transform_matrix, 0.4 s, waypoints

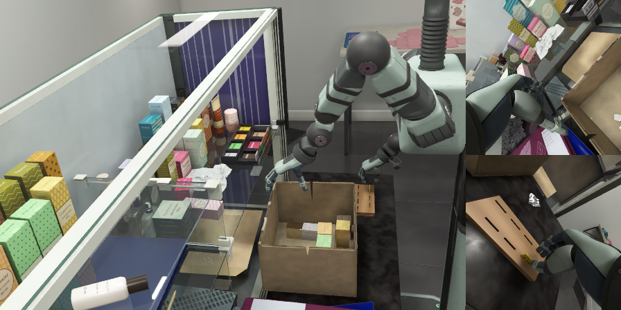R 205 -315 66, 0 -7 -100, 100 1 0, 17, tips 13 24 105, 18 54 105, 4 54 106, -10 54 102. L 437 224 368, 1 1 -100, -100 -1 -1, 81, tips 13 10 103, 18 -89 104, 3 -89 105, -11 -90 102. Base. Camera 221 1354 1093, 27 -84 -46, -96 -25 -11
right matrix: -0.014 1.000 -0.003 0.205 0.998 0.014 -0.068 -0.315 -0.068 -0.004 -0.998 0.066; gripper: 0.017; thumb: 0.013 0.024 0.105; index: 0.018 0.054 0.105; middle: 0.004 0.054 0.106; ring: -0.010 0.054 0.102
left matrix: 0.008 -1.000 0.006 0.437 -1.000 -0.008 0.006 0.224 -0.006 -0.006 -1.000 0.368; gripper: 0.081; thumb: 0.013 0.010 0.103; index: 0.018 -0.089 0.104; middle: 0.003 -0.089 0.105; ring: -0.011 -0.090 0.102
base: 0.000 0.000 0.000

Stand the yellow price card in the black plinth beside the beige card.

right matrix: -0.022 1.000 -0.002 0.203 0.997 0.022 -0.078 -0.315 -0.078 -0.004 -0.997 0.034; thumb: 0.013 0.025 0.105
left matrix: 0.008 -1.000 0.006 0.436 -1.000 -0.008 0.005 0.224 -0.005 -0.006 -1.000 0.368
